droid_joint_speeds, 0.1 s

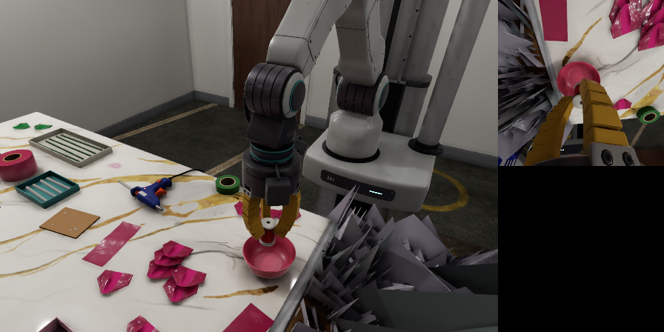R joints 3 32 100 48 -11, 489 -25 90, 0 0 -100, 14 -99 0, 22. Torso joints 421. Camera 846 155 466, -72 -44 -53, -52 85 0

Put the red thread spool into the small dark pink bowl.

[-0.02, 0.01, 0.07, -0.08, 0.02, 0.91, 0.000]
